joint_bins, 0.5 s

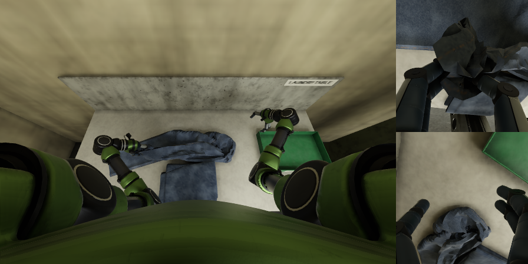R joints 32 13 87 46 -80 113, 571 -404 197, 13 10 -99, -81 -57 -16, 99, tips 0 -59 146, 12 58 147, -12 57 147. L joints 43 -7 109 52 -115 85, 372 347 186, 6 -19 -98, 34 -92 19, 1, tips 0 8 142, 12 -11 145, -12 -9 144. Torso joints 819. Base. Head 0 63. Camera 112 6 984, 44 0 -90, 0 -100 0

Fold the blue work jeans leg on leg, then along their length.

125 131 122 126 131 129 201 128 128 128 128 128 128 128 128 128 125 133 121 127 130 129 0 128 128 128 128 128 128 128 128 128 128 130 129 128 128 128
